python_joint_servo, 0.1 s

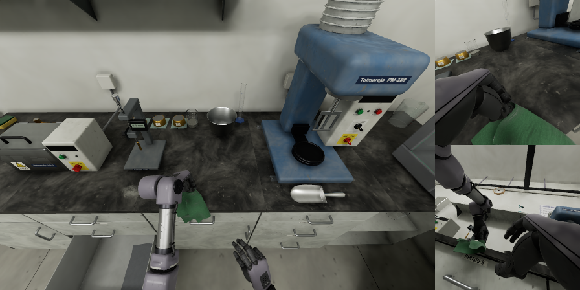R joints -22 3 98 146 -48 -131, 395 -70 800, 79 57 -22, 26 0 96, 55, tips 15 12 124, 24 81 125, 5 82 125, -11 40 66, -27 38 59. L joints 27 -12 91 10 -81 5, 613 104 851, -5 -39 -92, -99 11 0, 0, tips 14 -40 124, 21 -49 125, 5 -48 125, -12 -43 55, -28 -40 51. Torso joints 390. Base. Head 0 46. Camera 241 0 1505, 70 0 -72, 0 -100 0
right.servo_j([-0.383, 0.060, 1.705, 2.547, -0.835, -2.282])
right.gripper.move(0.055)
right.move_thumb(0.015, 0.012, 0.124)
right.move_index(0.024, 0.081, 0.125)
right.move_middle(0.005, 0.082, 0.125)
right.move_ring(-0.011, 0.040, 0.066)
right.move_little(-0.027, 0.038, 0.059)
left.servo_j([0.477, -0.208, 1.583, 0.183, -1.421, 0.093])
left.gripper.move(0.000)
left.move_thumb(0.014, -0.040, 0.124)
left.move_index(0.021, -0.049, 0.125)
left.move_middle(0.005, -0.048, 0.125)
left.move_ring(-0.012, -0.043, 0.055)
left.move_little(-0.028, -0.040, 0.051)
torso.move(0.390)
base.move(0.000, 0.000, 0.000)
head.move(0.001, 0.799)

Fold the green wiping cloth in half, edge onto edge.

right.move_ring(-0.012, 0.040, 0.066)
left.servo_j([0.477, -0.208, 1.583, 0.183, -1.421, 0.094])
left.move_thumb(0.022, -0.081, 0.099)
left.move_index(0.019, -0.025, 0.112)
left.move_middle(0.005, -0.028, 0.111)
left.move_ring(-0.012, -0.042, 0.056)
left.move_little(-0.027, -0.039, 0.051)
